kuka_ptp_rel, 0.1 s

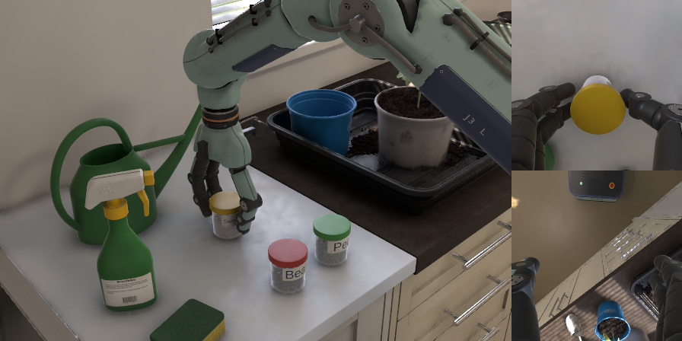R joints -33 30 5 80 -48 99 -79, 531 28 309, 0 0 -100, 0 100 0, 152, tips 0 -92 177, 15 90 178, -15 90 178. L joints 46 32 -3 74 -33 69 -17, 462 746 39, 0 0 -100, -71 -71 0, 59, tips 0 43 177, 15 -38 179, -15 -39 179. Torso joints 541. Camera -449 607 654, 86 8 -50, 8 -100 -3

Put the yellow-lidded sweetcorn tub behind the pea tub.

L: PTP_REL {A1 0.00, A2 0.00, A3 0.03, A4 0.03, A5 -0.03, A6 -0.02, A7 0.05}
L: GRIP(32.7)
L: SET_thumb({thumb_x 0.0, thumb_y -3.3, thumb_z 0.0})
L: SET_index({index_x 0.0, index_y -2.5, index_z 0.0})
L: SET_middle({middle_x 0.0, middle_y -2.5, middle_z 0.1})
